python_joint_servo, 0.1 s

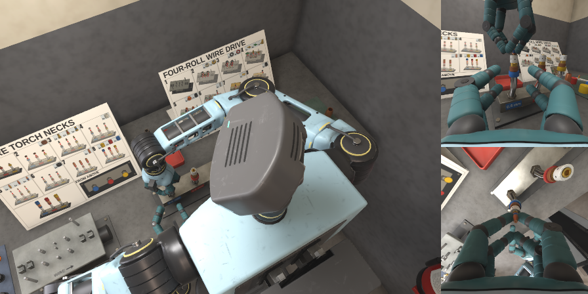R joints 81 -8 -91 85 -99 89 45, 342 139 176, 0 0 -100, -66 -75 0, 3, tips 19 -8 130, 19 11 131, -19 4 130, -19 -6 130. L joints 29 55 -121 111 -101 -92 -140, 290 152 120, 90 -38 22, -39 -92 0, 42, tips 19 29 131, 19 -30 132, -19 -29 131, -19 29 131. Torso joints 783. Base. Camera -88 165 1079, 45 -23 -86, -49 -87 -2
right.servo_j([1.416, -0.147, -1.592, 1.489, -1.723, 1.557, 0.784])
right.gripper.move(0.003)
right.move_thumb(0.019, -0.008, 0.130)
right.move_index(0.019, 0.011, 0.131)
right.move_middle(-0.019, 0.004, 0.130)
right.move_ring(-0.019, -0.006, 0.130)
left.servo_j([0.506, 0.957, -2.104, 1.932, -1.765, -1.599, -2.451])
left.gripper.move(0.042)
left.move_thumb(0.019, 0.029, 0.131)
left.move_index(0.019, -0.030, 0.132)
left.move_middle(-0.019, -0.029, 0.131)
left.move_ring(-0.019, 0.029, 0.131)
torso.move(0.783)
base.move(0.000, 0.000, 0.000)

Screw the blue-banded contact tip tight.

right.servo_j([1.409, -0.163, -1.582, 1.458, -1.741, 1.570, 1.117])
right.gripper.move(0.000)
right.move_thumb(0.018, 0.009, 0.121)
right.move_index(0.019, -0.014, 0.116)
right.move_middle(-0.019, -0.020, 0.115)
right.move_ring(-0.019, 0.018, 0.115)
left.servo_j([0.505, 0.956, -2.104, 1.931, -1.765, -1.598, -2.451])
left.move_index(0.019, -0.029, 0.131)
left.move_middle(-0.019, -0.028, 0.131)
